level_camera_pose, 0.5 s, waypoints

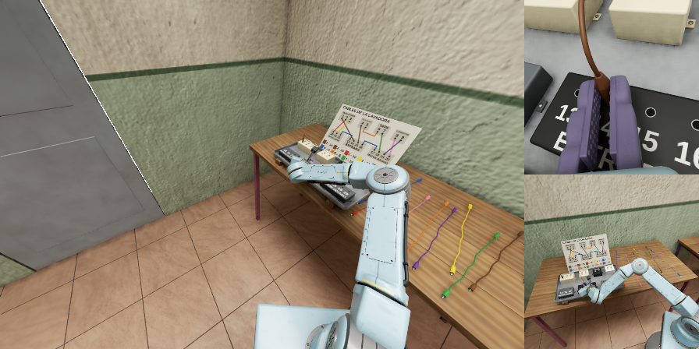R 251 536 739, 50 29 82, 85 1 -52, 9. Base. Camera 622, 0 64 76, 100 0 0
R563634435550529582585501448009 B500500500

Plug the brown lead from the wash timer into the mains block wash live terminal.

R563638435550529582585500448000
